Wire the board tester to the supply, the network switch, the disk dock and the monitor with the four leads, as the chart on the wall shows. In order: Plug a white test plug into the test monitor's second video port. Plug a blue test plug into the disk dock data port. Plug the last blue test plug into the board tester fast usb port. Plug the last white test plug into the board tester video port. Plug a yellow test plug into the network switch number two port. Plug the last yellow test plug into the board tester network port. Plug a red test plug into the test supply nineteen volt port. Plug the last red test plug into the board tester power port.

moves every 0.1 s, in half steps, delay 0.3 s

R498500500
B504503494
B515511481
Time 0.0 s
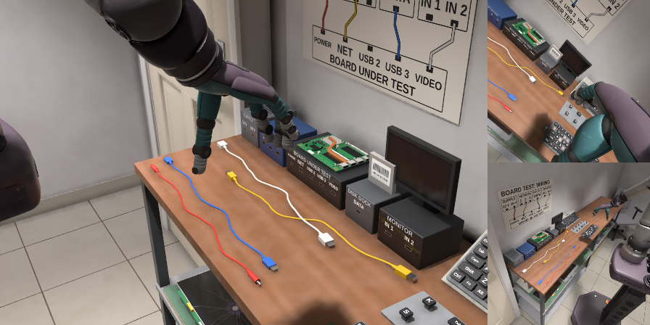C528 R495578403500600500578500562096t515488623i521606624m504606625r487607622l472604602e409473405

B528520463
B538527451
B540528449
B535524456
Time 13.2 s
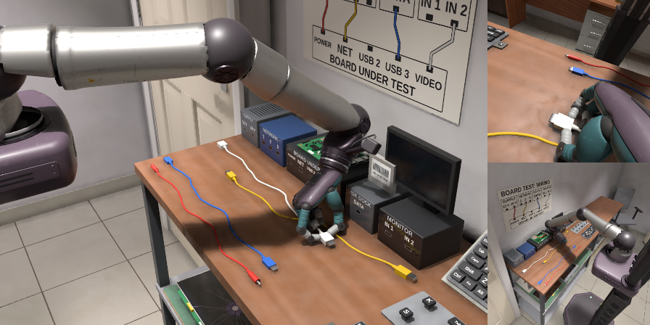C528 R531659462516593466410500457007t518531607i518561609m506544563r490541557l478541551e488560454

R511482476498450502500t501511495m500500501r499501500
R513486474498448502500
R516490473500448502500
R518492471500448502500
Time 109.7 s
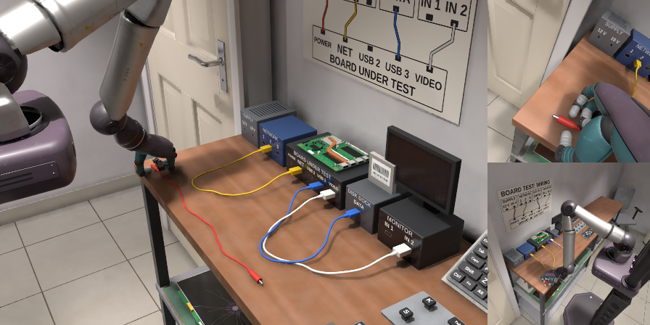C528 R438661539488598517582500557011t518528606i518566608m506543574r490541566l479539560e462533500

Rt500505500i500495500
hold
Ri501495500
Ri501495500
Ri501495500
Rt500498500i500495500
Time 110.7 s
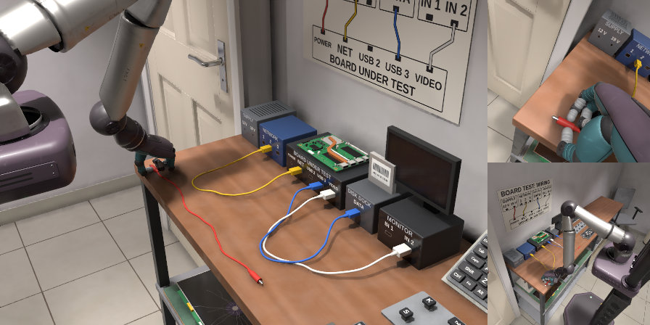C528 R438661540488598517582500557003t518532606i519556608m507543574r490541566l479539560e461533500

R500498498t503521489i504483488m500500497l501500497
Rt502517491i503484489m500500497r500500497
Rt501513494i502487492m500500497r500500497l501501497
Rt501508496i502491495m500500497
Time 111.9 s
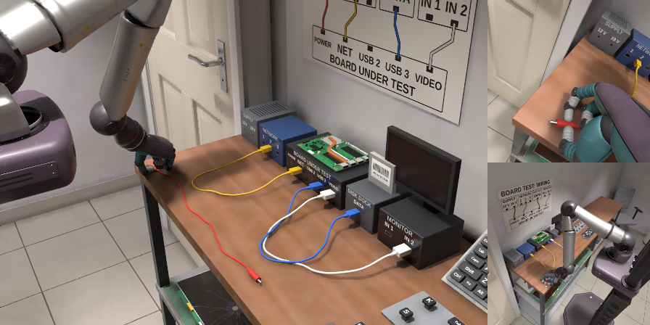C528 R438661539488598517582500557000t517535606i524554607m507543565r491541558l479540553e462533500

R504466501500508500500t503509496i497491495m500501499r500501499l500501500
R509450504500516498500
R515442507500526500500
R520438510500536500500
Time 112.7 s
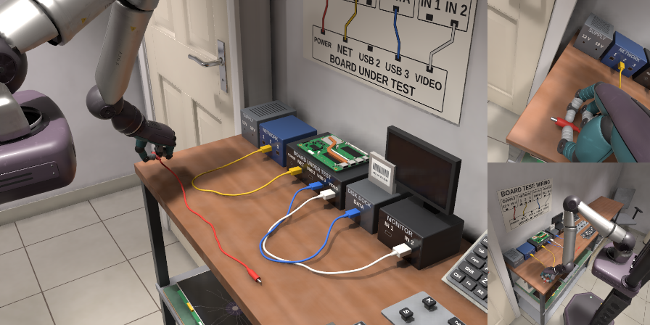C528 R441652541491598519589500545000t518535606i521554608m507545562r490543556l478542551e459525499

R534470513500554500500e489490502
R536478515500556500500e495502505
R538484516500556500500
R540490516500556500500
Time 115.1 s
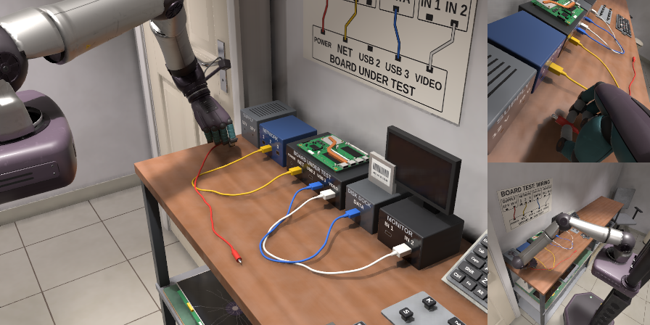C528 R482654560518598510549500413000t520535606i519554608m507545562r490543556l478542551e457548509

Ri499490493
hold
Ri501491494r500500501l500500501
hold
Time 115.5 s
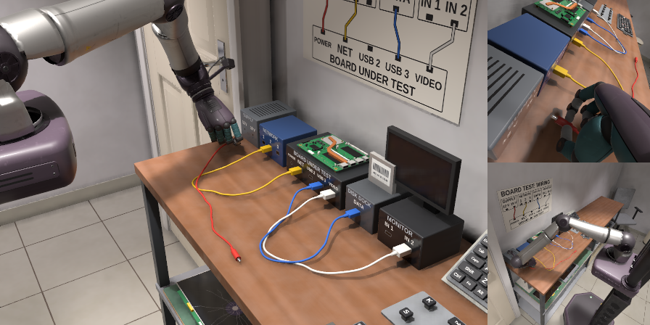C528 R484654561519598510548500412000t520535606i521554608m507545562r490543555l478542550e457550509

hold
Ri497490493l501500500
hold
hold
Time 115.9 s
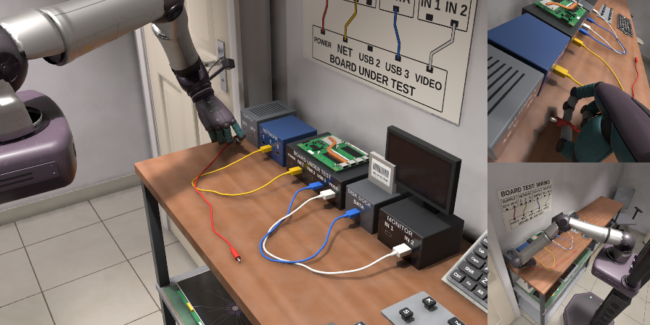C528 R484654561519598510548500412000t519534606i525553608m507545562r490543556l478542551e457550509

Ri501492495
R500498498498502502500
R504496501494506507500
R507496504491510513500
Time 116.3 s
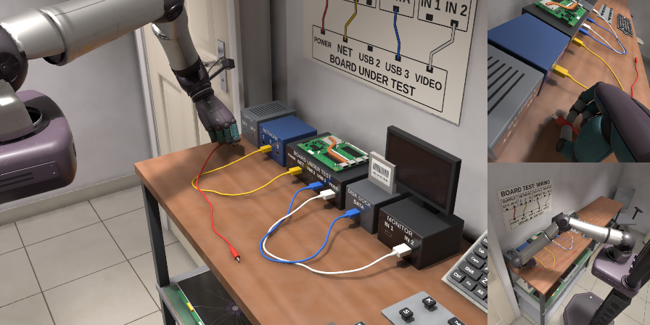C528 R484654561519598510548500412000t520535606i519554608m507545562r490543556l478542551e457550509

R511494506491514516500
R511496506488516518500
R513494507488516520500
R513496507488516520500
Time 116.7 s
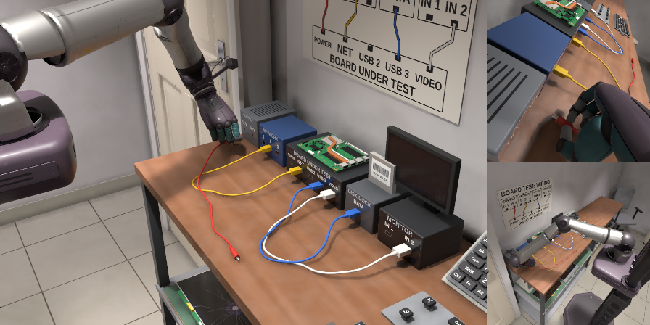C528 R484654561515599507545499411000t520535606i519554608m507545562r490543556l478542551e456552509

R513496505490516520500
R511496504490516518500
R509496504492514517500
R509496504493512515500
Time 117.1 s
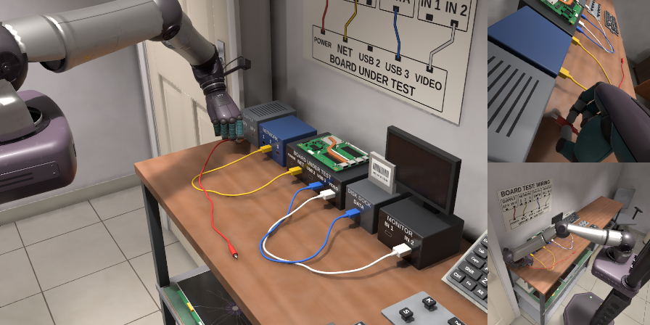C528 R486654562505600500538498407000t520535606i519554608m507545562r490543556l478542551e455559511

R506496499495510513500
R503496496
Rt500509495
hold
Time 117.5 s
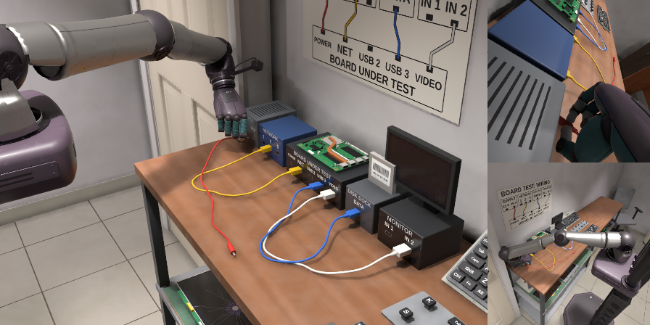C528 R488653564496600495531497405000t520535606i519554608m507545562r490543556l478542551e449570514

hold
hold
hold
R496498497501496494500
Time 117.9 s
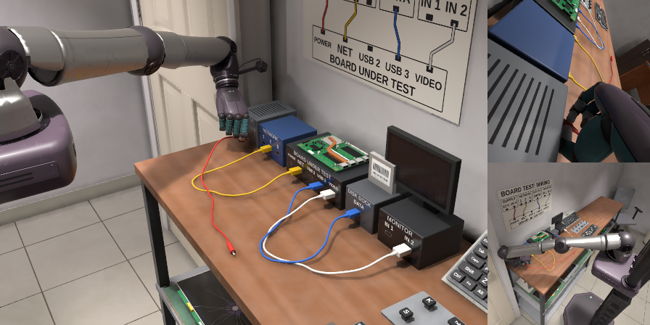C528 R488653564493600494529497404000t520535606i519554608m507545562r490543556l478542551e443578516

R493498494504492489500
R492498490507490485500
R488498487510486482500
R484500487513484478500t499509496
R480500488515480475500
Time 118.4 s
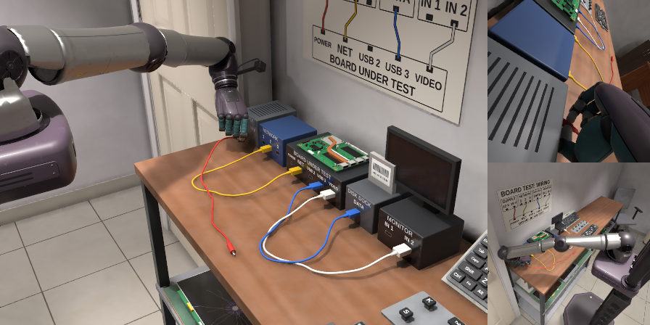C528 R488653564495600495530496405000t520535606i519554608m507545562r490543556l478542551e445574516

R480500488516478473500t499510495i502491494
R482500486518478473500t500510495
R486500487515482479500
R490498488511488486500t500509495i502491494
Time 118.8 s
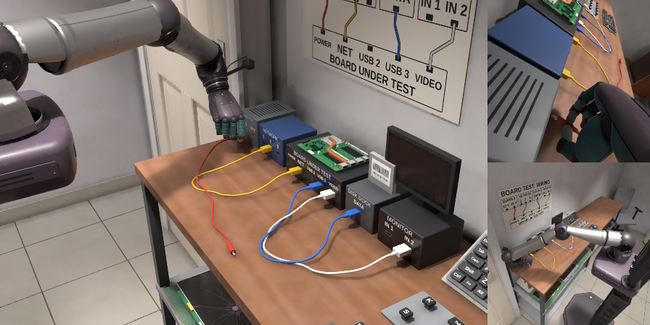C528 R486654563507600500538498407000t519535606i519554608m507545562r490543556l478542551e454560512

R493498493
hold
hold
hold
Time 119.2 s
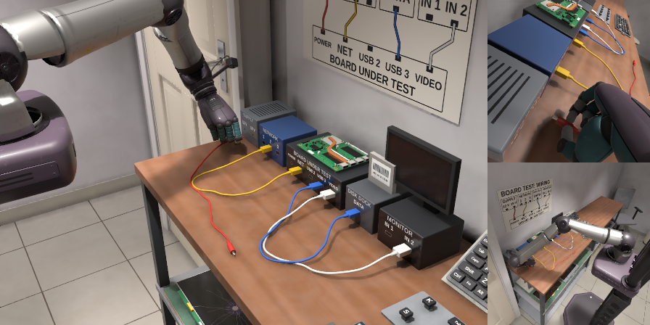C528 R485654562519598509547500412000t519535606i519554608m507545562r490543556l478542551e456551510

hold
hold
R510496502500498502500
R523494509497496505500
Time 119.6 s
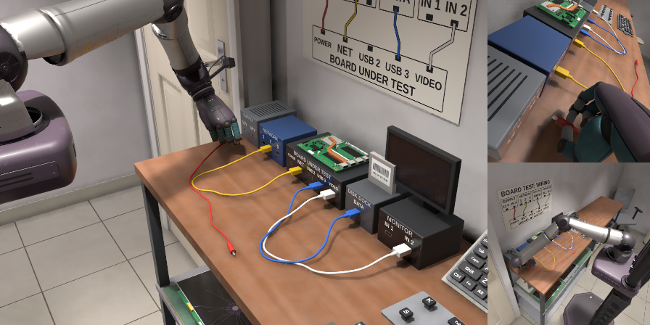C528 R484654561520597511548500412000t519535606i519554608m507545562r490543556l478542551e456550509

R532494513496496509500
R532496513496496511500
R525498509
hold
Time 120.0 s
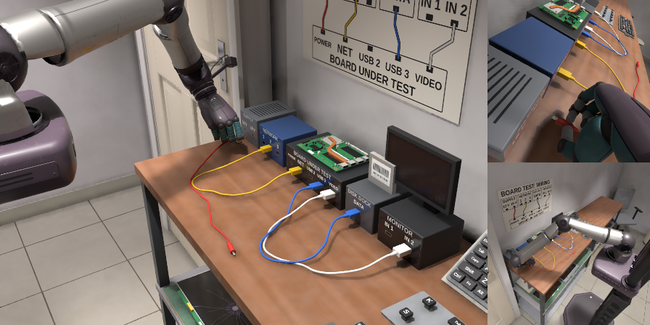C528 R486653562518598510549500413000t519535606i519554608m507545562r490543556l478542551e457551509

hold
hold
hold
R504498499498500500500
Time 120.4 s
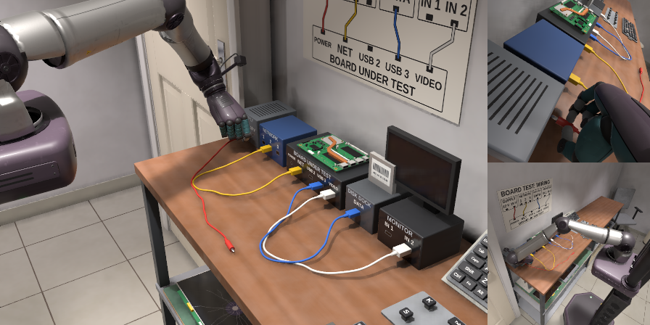C528 R490653564514599509550501413000t519535606i519554608m507545562r490543556l478542551e457554509

R508500502498502500500
R509500504
R509500504
R508500502
R508498502
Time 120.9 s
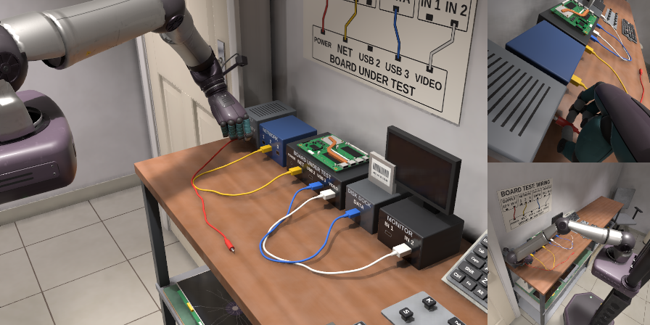C528 R491654564514599508550500413000t519535606i519554608m507545562r490543556l478542551e457555510

R508498502
R510498502500502500500t501511495i502489493
R512500502500504500500t501513493i502487491
R516498503500506500500t502515492i503485490
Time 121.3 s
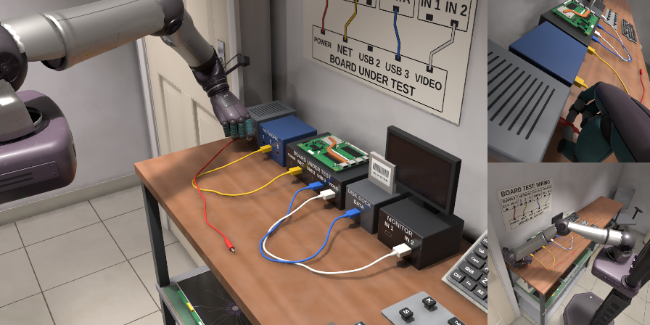C528 R492654565514599507549500413000t518535606i519554608m507545562r490543556l478542551e456556510

R517498506500506500500t502517490i503483487
R519496508500506498500t503519489i504482486
Rt504519488i504481485
R511498504
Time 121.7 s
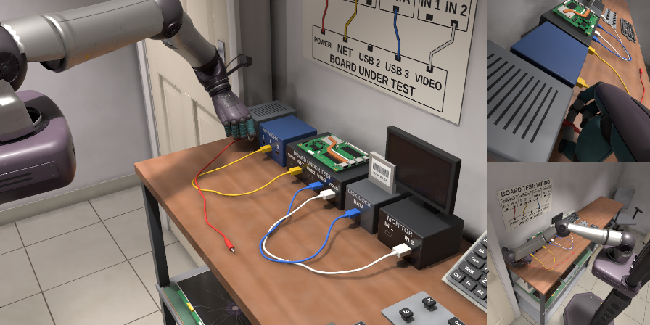C528 R493654565513599507547500412000t517535606i519555608m507545562r490543556l478542551e455558511

hold
hold
hold
R506496499502498500500
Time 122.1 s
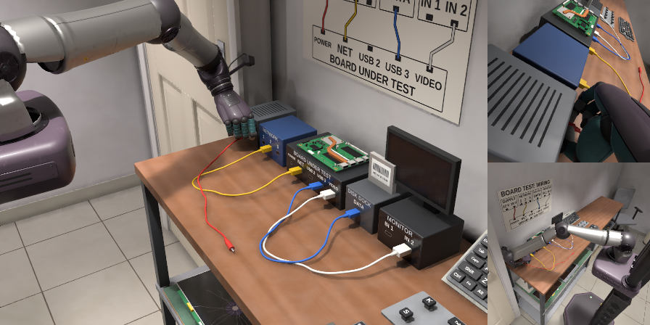C528 R494654566514599506546499411000t516536605i519555608m507545562r490543556l478542551e454561512

R502496498502496500500
R499496496
R495496495500494500500
hold
hold
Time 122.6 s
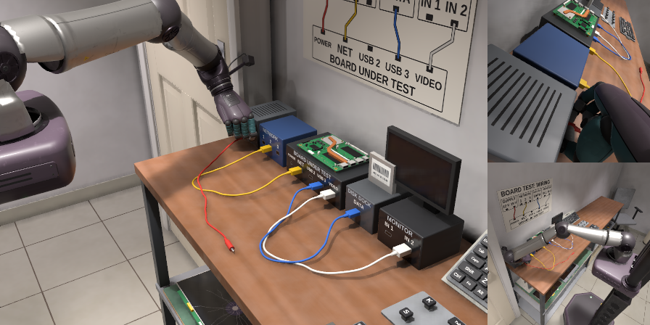C528 R494654566514599507546500411000t516536605i519555608m507545562r490543556l478542551e454560511

Rt503517490i504482486
Rt503513493i503486490r499500499
Rt502509496i502490493m500500499l500501499
Rt502507497i502491494
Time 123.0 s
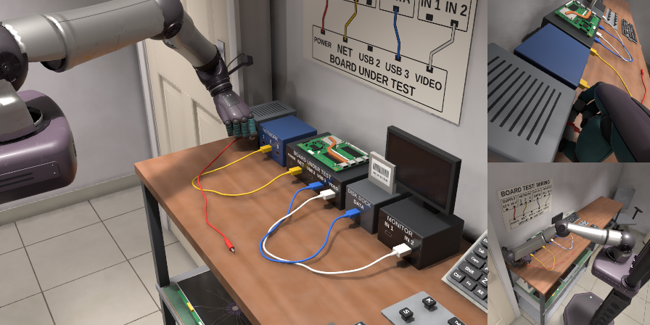C528 R494654566514599507548500412000t518536605i519554608m507545562r490543556l478542551e455558511

hold
Rt501508496m500500501l500499501
Rt500504498i499494496m500500501
R502498500t499500500i499499499m500500501l501500500
R498490498t499498500i499502500m500500499l500501499
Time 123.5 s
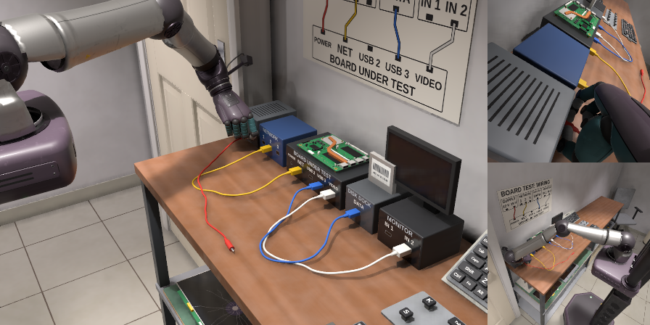C528 R493654566514599507548500412000t519535606i521555608m507545561r489543555l478543550e455558511

R496476489500502500500t500496500i500504500m500500499
R492462470500506500500t500492501i499509500m500499502r500499502l500499501
R491452445500514500500t500495501i498509500m500498507r500498506l501498505
R491456416500522500500t500498500i498506499m500499508r500499505l501497506
